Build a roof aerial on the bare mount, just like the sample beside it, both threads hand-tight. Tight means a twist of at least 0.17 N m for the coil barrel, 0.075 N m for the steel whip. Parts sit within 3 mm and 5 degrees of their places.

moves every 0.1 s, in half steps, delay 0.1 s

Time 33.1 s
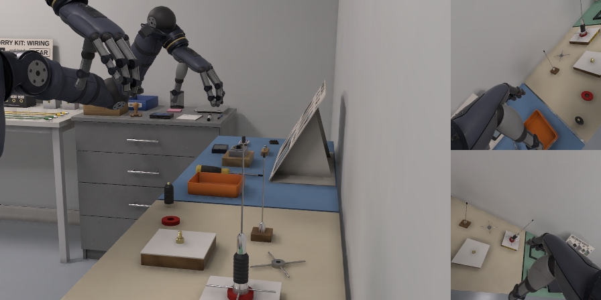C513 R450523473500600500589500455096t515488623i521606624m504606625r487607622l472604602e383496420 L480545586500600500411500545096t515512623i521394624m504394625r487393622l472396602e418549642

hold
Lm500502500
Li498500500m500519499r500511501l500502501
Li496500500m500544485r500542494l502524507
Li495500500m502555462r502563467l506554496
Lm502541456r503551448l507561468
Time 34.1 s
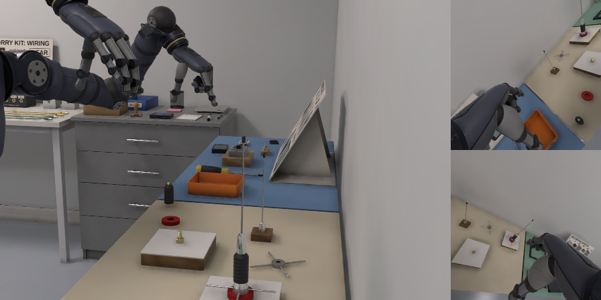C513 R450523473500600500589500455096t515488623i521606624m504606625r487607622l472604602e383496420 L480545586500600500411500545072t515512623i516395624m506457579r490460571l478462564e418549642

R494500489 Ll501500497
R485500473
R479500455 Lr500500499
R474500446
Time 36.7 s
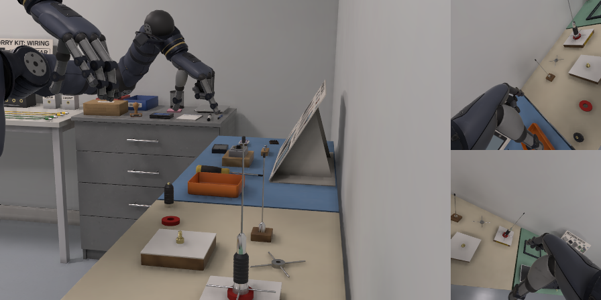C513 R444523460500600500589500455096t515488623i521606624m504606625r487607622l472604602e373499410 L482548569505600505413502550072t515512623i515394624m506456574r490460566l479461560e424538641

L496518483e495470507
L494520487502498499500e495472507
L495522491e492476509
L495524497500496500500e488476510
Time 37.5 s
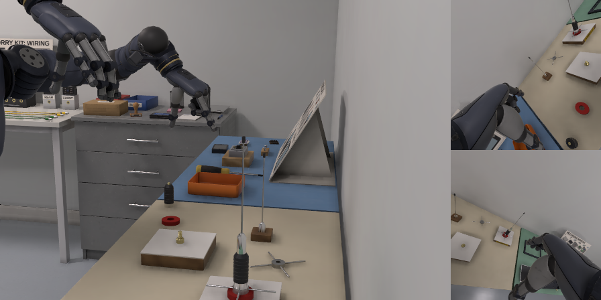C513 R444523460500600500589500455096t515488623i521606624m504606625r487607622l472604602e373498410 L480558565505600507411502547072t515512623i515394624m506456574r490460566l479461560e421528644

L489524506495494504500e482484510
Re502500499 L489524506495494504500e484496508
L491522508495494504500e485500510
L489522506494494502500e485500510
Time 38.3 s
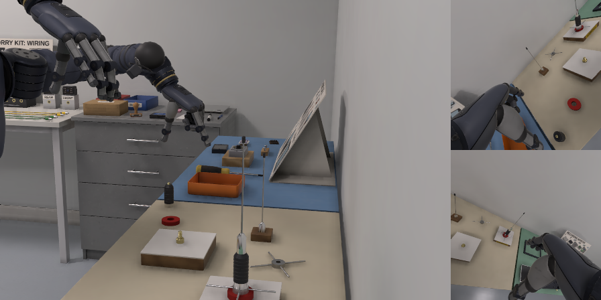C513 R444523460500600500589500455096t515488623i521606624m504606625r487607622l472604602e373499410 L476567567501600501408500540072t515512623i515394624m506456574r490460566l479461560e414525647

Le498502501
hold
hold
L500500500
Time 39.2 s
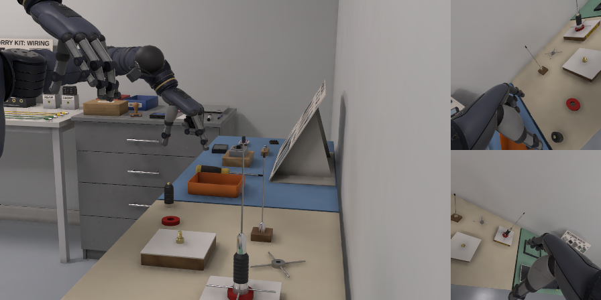C513 R444523460500600500589500455096t515488623i521606624m504606625r487607622l472604602e373499410 L476570566500600500408500539063t515507624i516401625m506456574r490460566l479461560e415526646

L512568436500494500500t500490493i500513487
L495580431500492500500t500487485i500511485
L478580433499494498500t500491485i499503492e554534455
L466570443499494498500t500496496i500501500e542530463
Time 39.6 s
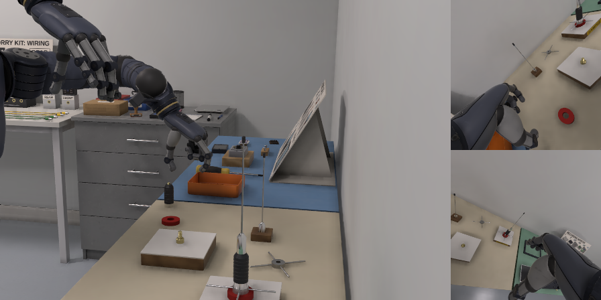C513 R444524460500600500589500455096t515488623i521606624m504606625r487607622l472604602e373499410 L478584553499600500406499535038t515490618i516419613m506456574r490460566l479461560e428533638

L463554458t499501500i500500499
L467540473500498500500t500499498
L476526484500498500500i500501497
hold
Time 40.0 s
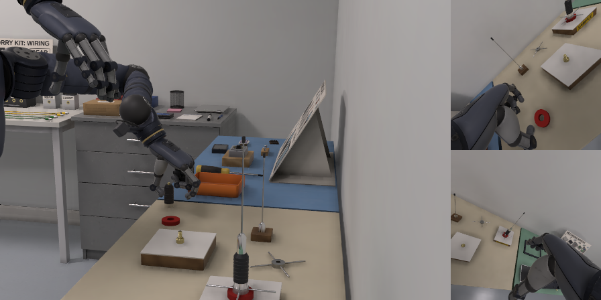C513 R444523460500600500589500455096t515488623i521606624m504606625r487607622l472604602e373499410 L471597543500600500405500532034t515487611i515420610m506456574r490460566l479461560e435539632

L496502498
hold
hold
hold
L500514500
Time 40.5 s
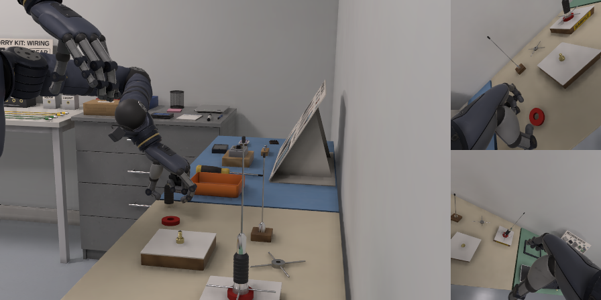C513 R444523460500600500589500455096t515488623i521606624m504606625r487607622l472604602e373499410 L469598542500600499405500532032t515485608i516421609m506456574r490460566l479461560e435540631

L500530500502500499500
L500540500
L500542500
L500536500
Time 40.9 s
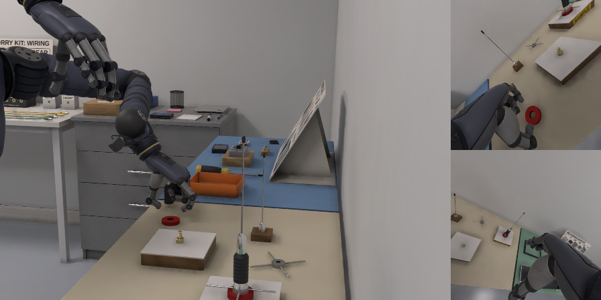C513 R444523460500600500589500455096t515488623i521606624m504606625r487607622l472604602e373499410 L469605542500600500405500532032t515485608i516421609m506456574r490460566l479461560e436542630

L498530501
L497522500
L500514500
hold
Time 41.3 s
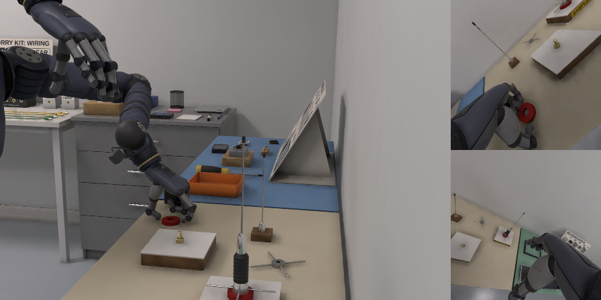C513 R444523460500600500589500455096t515488623i521606624m504606625r487607622l472604602e373499410 L469611542500600500405500532032t515485608i516421609m506456574r490460566l479461560e436545629

L500502500
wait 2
Lt501497498i501504498
Lt501495498i501505498
Li501504499
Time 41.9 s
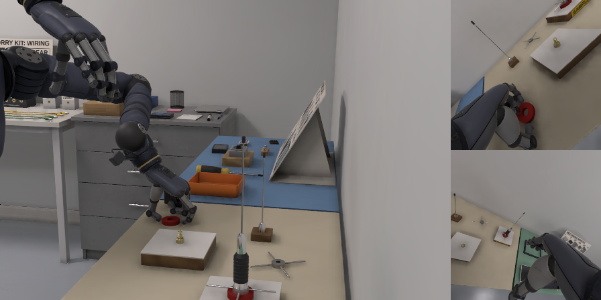C513 R444523460500600500589500455096t515488623i521606624m504606625r487607622l472604602e373499410 L469611542500600500405500532031t516485608i516422609m506456574r490460566l479461560e436545629

Lt501495499i501505500
L500500500i500505500
Lt500501500i500501500
L500502500t499499500i500502499m500500499r500500499l500500499
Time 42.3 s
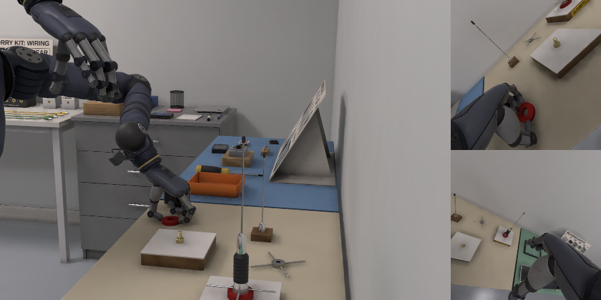C513 R444523460500600500589500455096t515488623i521606624m504606625r487607622l472604602e373499410 L469611542500600500405500532024t517480606i517427608m506456574r490460566l479461560e436545629

Lt500496499i501504498m500500497r500500497l500500497
Lt500494499i501505498l501500497
L500502500i501506499m500500497r500500497
L500502500t500494499m500500497r500500497l501499497
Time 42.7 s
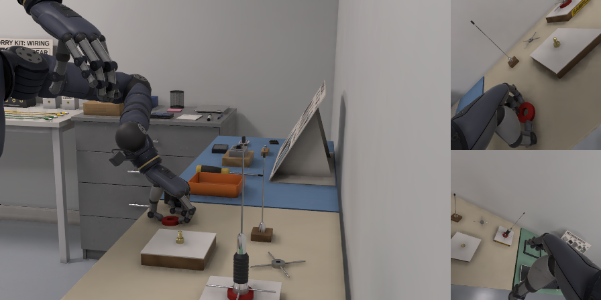C513 R444523460500600500589500455096t515488623i521606624m504606625r487607622l472604602e373499410 L469611542500600500405500532023t516480606i517427607m506456572r490460564l479461558e436545629

Lm500500497
Lm500500497r500500497l500500498
Lm500500497r500500497l500500498
hold
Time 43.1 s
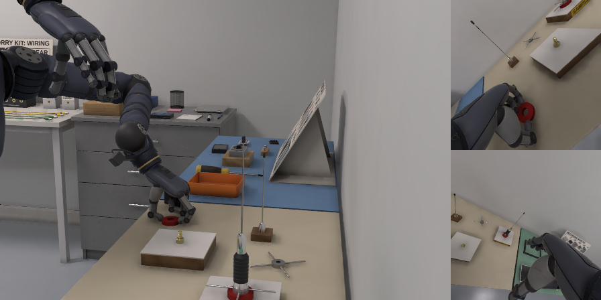C513 R444523460500600500589500455096t515488623i521606624m504606625r487607622l472604602e373499410 L469611542500600500405500532023t516479606i517428607m506456568r491460560l479461554e436545629

L500498500m500500497r500499497l500499498
L500486500
L502472499
L503456487500502500500m500499498r499499499l500499499
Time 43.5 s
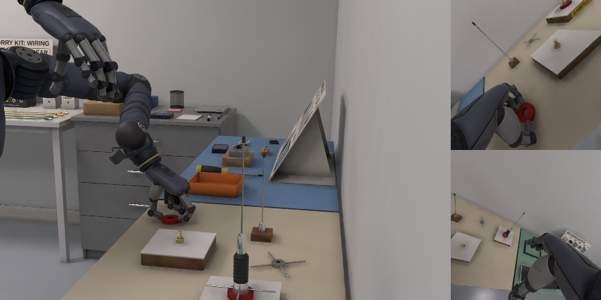C513 R444524460500600500589500455096t515488623i521606624m504606625r487607622l472604602e373499410 L469609542500600500405500532023t516479606i517427608m506456564r491459557l479460552e436545629

L505448472
L512456443500502500500t501493498i501507498r499499499
L516472416501504502500r500499499l500499499
L520480402
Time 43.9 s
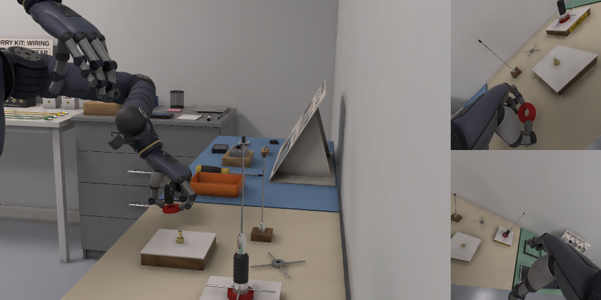C513 R444523460500600500589500455096t515488623i521606624m504606625r487607622l472604602e373499410 L471600533500600500406500533022t517479607i517428607m506455563r490458557l478459551e440544625

L522482401500502500500r500499499e553518407
L520482402499502498500e546510408
L517484408499504498500e537508410
L515492420
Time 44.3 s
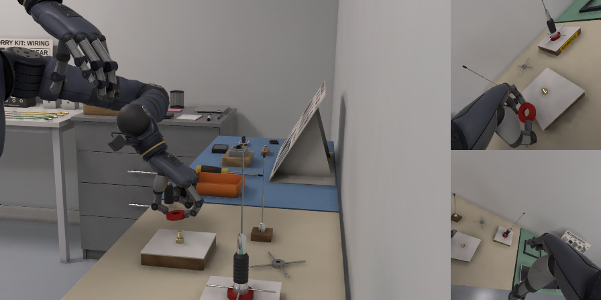C513 R444523460500600500589500455096t515488623i521606624m504606625r487607622l472604602e373499410 L475596512500600500406500535022t517479607i517428608m506455563r490457556l478458551e451549605

L513498434
L511504454
L507508471
L503506487500502500500
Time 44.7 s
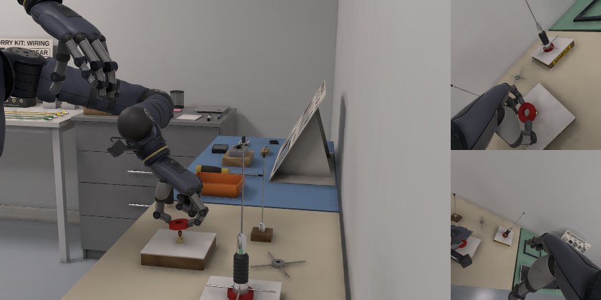C513 R444524459500600500589500455096t515488623i521606624m504606625r487607622l472604602e373499410 L478596499500600500407500536022t517479607i517428608m506455563r490457556l478458551e455551591

hold
hold
hold
hold
L500506500498500501500
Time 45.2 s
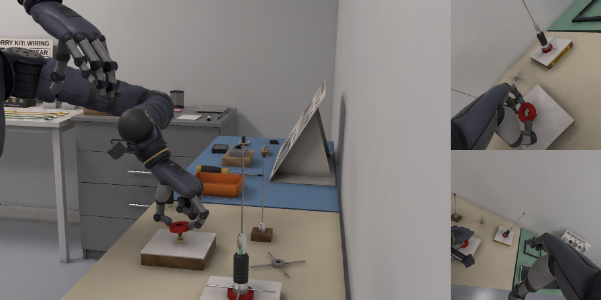C513 R444523460500600500589500455096t515488623i521606624m504606625r487607622l472604602e373499410 L478597498500600500407500537022t517479607i517428608m506455563r490457556l478458551e455551589

L503512500
L503516500498500501500
L500518500
L498516501
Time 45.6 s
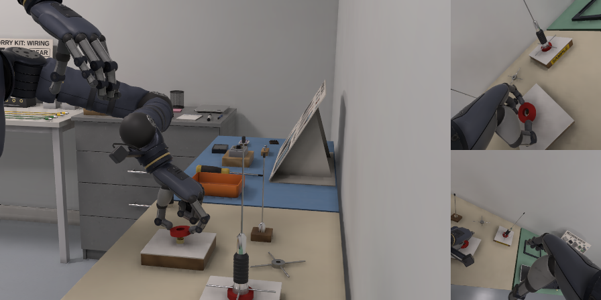C513 R444523460500600500589500455096t515488623i521606624m504606625r487607622l472604602e373499410 L479600498499600499407499537022t517479607i517428608m506455563r490457556l478458551e455552589

L498514501
L500512500
L500510500
L502510499
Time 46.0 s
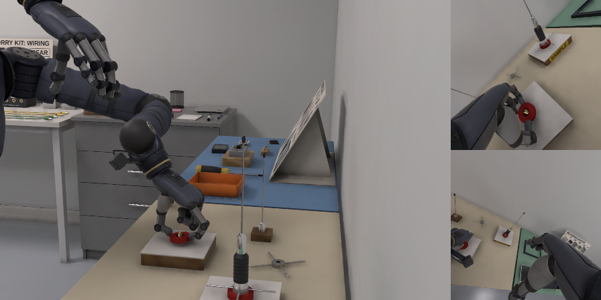C513 R444523460500600500589500455096t515488623i521606624m504606625r487607622l472604602e373499410 L478603499499600499407499537022t517479607i517428608m506455563r490457556l478458551e454554590

L500508500
L500506500
R500500500
hold
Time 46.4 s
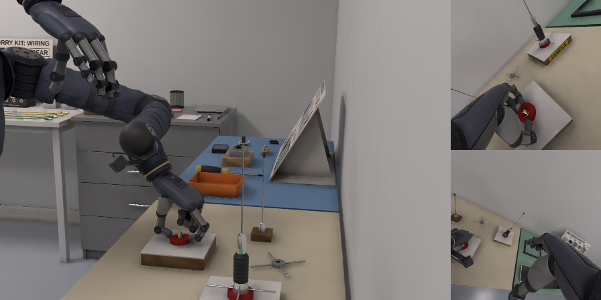C513 R444523460500600500589500455096t515488623i521606624m504606625r487607622l472604602e373499410 L478603498499600499407499537022t517479606i517428608m506455563r490457556l478458551e454554590

hold
L501504502t500495499i501505498
L501502502t500498500i500502500
Lt500501500i500499500
L501498502t500502500i500498500
L500482500t498504500i500496500
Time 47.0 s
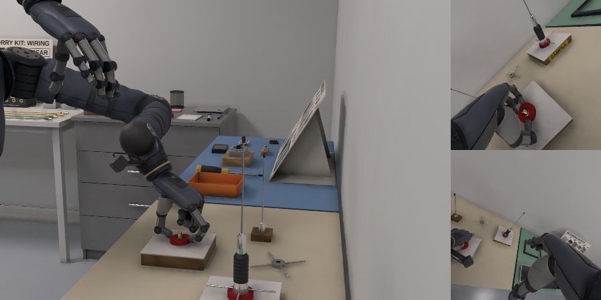C513 R444523460500600500589500455096t515488623i521606624m504606625r487607622l472604602e373499410 L478604498499600499407499537023t517479606i517427608m506455563r490457556l478458551e454554590

L506464498t499505501i499495500e507480499
L530458493499502498500t499505502i499495501m500501505r500501504l500502504e511472494
L561464486500506497500m500502507r500501503l500501503
L591482479499508496500m500501509r500502507l501502506
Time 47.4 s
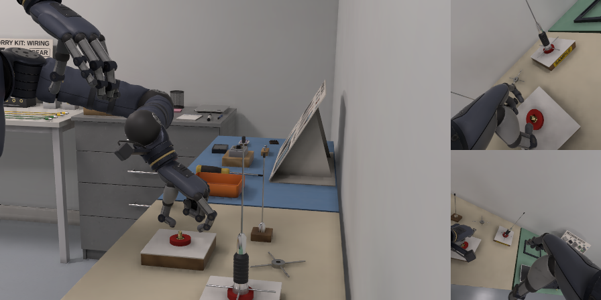C513 R443523460500600500589500455096t515488623i521606624m504606625r487607622l472604602e373499410 L483597497499600499408500538031t516485607i516422608m506456565r490458558l478459553e456551589

L612502475498510494500m500500506r500501504l500500503
L619512474498512494500m500499504l500500503
L617510475498512494500r500500502l500500502e507492452
L606508477498510494500r500500502
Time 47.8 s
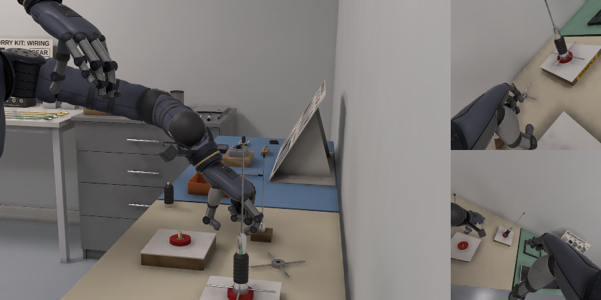C513 R444523460500600500589500455096t515488623i521606624m504606625r487607622l472604602e373499410 L507597492502600498411503545032t516486608i516421609m506456573r490459562l478460557e457549582

L591508479496508493500m500500501r500500502
L568508485498506494500r500500502l500500501
L546504490
L522502495
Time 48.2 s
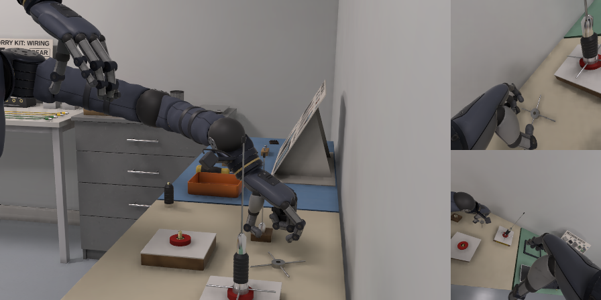C513 R444523460500600500589500455096t515488623i521606624m504606625r487607622l472604602e373499410 L525598488505600497414506550032t516486608i516421609m506456574r490459565l478460558e458548571

Ll501501501
L501500502499500498500
hold
hold
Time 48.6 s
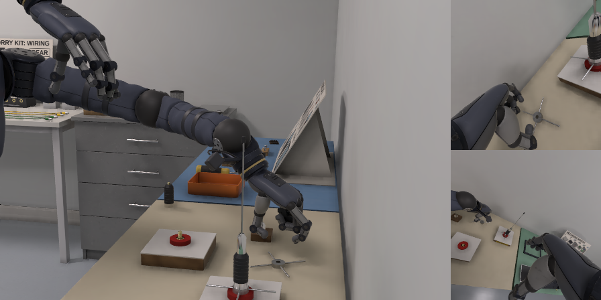C513 R444523460500600500589500455096t515488623i521606624m504606625r487607622l472604602e373499410 L527598487506600496414507550032t515486608i516421609m506456574r490460566l479461560e458548568

hold
L500514500t500496499i500504499
L500530500t501495499i500505499
L499538498
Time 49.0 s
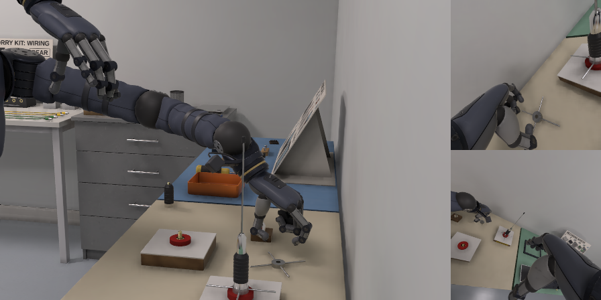C513 R444523460500600500589500455096t515488623i521606624m504606625r487607622l472604602e373499410 L527601487505600496414507550030t516484608i516423608m506456574r490460566l479461560e458549568

L499540498t501497499
L500536500t500499499i500501499
L500528500500500497500t500497499i501504499m500500498r500500499l500500499
L500520500t500501500i500501500m501500500r500501500l501500500
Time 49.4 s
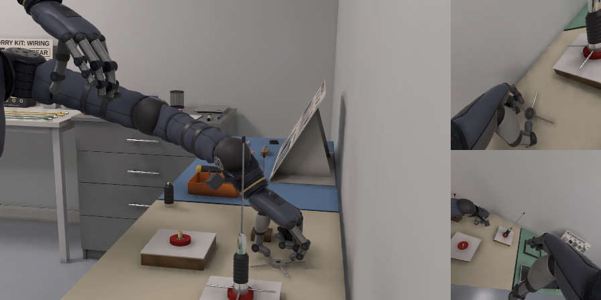C513 R444523460500600500589500455096t515488623i521606624m504606625r487607622l472604602e373499410 L527609487506600496414507550024t516480606i516426607m506456574r490460566l479461560e456553567

L500514500500500500500t500498500i500503500m500500499r500500499l500500499
L500506500t500501500i500499500m500500501r500500501l500500501
Li500499500
Lt500501500
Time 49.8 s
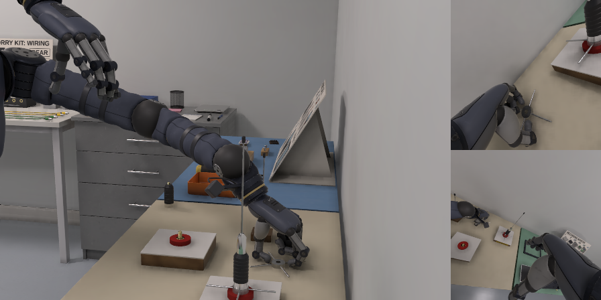C513 R444523460500600500589500455096t515488623i521606624m504606625r487607622l472604602e373499410 L527611487506600496414507550023t516480606i517428607m506456574r490460566l479461560e456554566

hold
Lt500497500i500504500
Lt501495500
Li501505500
Lt501497500i501505500
Lt500498500i500505500
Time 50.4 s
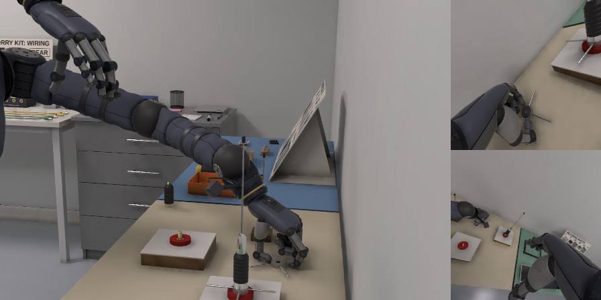C513 R444523460500600500589500455096t515488623i521606624m504606625r487607622l472604602e373499410 L527611487506600496414507550017t517476606i517431607m506456574r490460566l479461560e456554566

Lt500498500i500505500
Lt500497500i500505500
Lt500497500i500502500
L500502500t500500499
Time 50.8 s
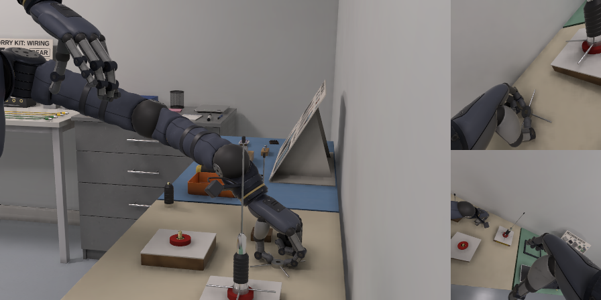C513 R444523460500600500589500455096t515488623i521606624m504606625r487607622l472604602e373499410 L527611487506600496414507550012t517473607i518436608m506456574r490460566l479461560e456554566

Lt501497498i501504498m500500498r500500498l500500498
Lt500494497i501507496m500500497r500500497l501500497
L500502500t500493498m500500497
L500504500t500494498m500500497r500500497l501499497
Lt500495498m500500497r500500497
Lm500500497l500500498
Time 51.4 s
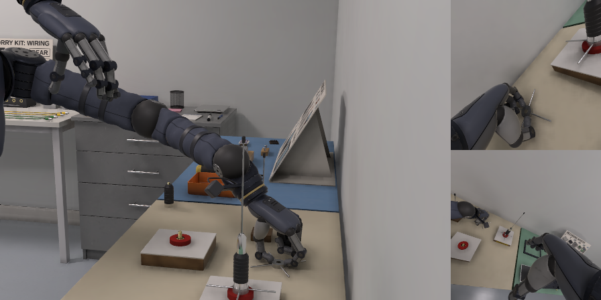C513 R443523460500600500589500455096t515488623i521606624m504606625r487607622l472604602e373499410 L527611487506600496414507550011t517472606i518436608m506456570r490460562l479460556e456554566

Li501508497m500500497r500500497l500500498
hold
Lm500500497r500499497l500499498
hold
L500498500m500500497r500499498l500499498
L500488500500502500500
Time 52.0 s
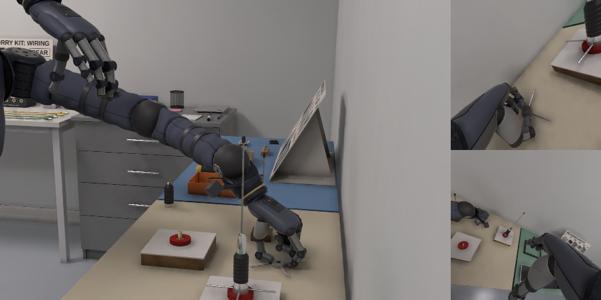C513 R443523460500600500589500455096t515488623i521606624m504606625r487607622l472604602e373499410 L527611487506600496414507550011t517472606i518436608m506456565r490459558l479459553e456554566

L499476498500506500500
L490458498500510500500m500499499r499499499l500499499
L476448496500514500500
L449456488500518500500
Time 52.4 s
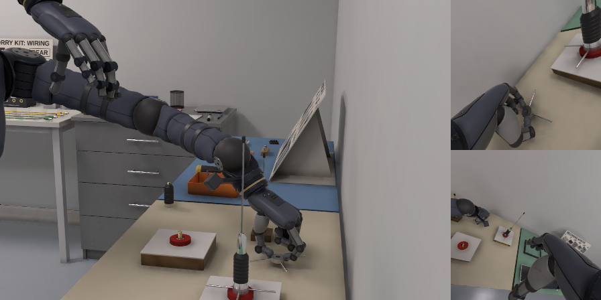C513 R444523460500600500589500455096t515488623i521606624m504606625r487607622l472604602e373499410 L526606487506600496416507554011t517472607i518436608m506456563r490459557l478459552e457552568

L423472483500518500500r500499499
L408482486500518500500
L404484494500520500500e499496545
L407484513501520502500
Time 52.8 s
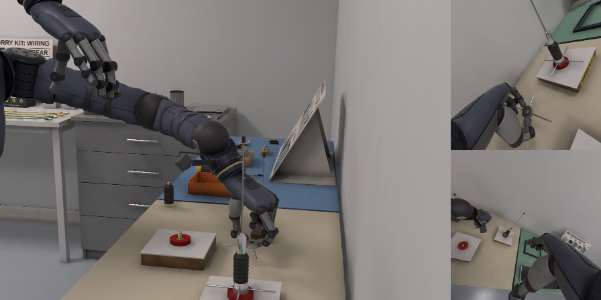C513 R444523460500600500589500455096t515488623i521606624m504606625r487607622l472604602e373499410 L511599484506600495424508564011t517472607i518436608m506455563r490458556l478458551e457551576

L411484530500520503500
L416488546500520503500
L426490551501520502500
L436494545501516502500
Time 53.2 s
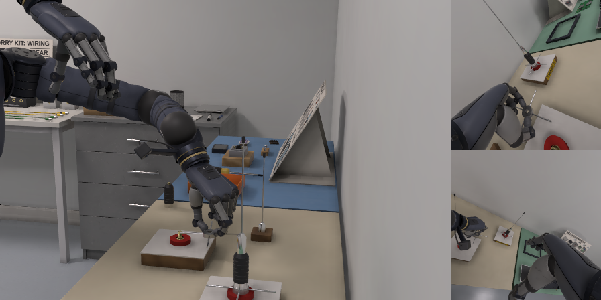C513 R444523460500600500589500455096t515488623i521606624m504606625r487607622l472604602e373499410 L492596490505600495434508575011t517472607i518436608m506455563r490457556l478458551e455551590

L448500535500512503500
L461506522500510503500e491492530
L473508512
L485504504500502500500
